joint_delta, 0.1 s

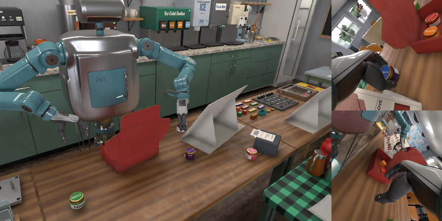R joints -10 61 1 134 -94 61 130, 317 -231 158, 16 11 -98, 17 98 13, 63, tips 15 8 125, 21 85 126, 4 86 126. L joints 23 67 -38 127 42 -50 20, 422 261 128, 13 5 -99, -83 56 -8, 42, tips 15 -18 124, 21 -75 125, 4 -74 125. Torso joints 339. Base. Camera 1212 -382 706, -74 51 -44, 55 83 4

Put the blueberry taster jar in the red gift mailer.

R500500500500499500501500t500500500i500500500m500500500 L471546478526544571425485t501471492i500520495m500510497
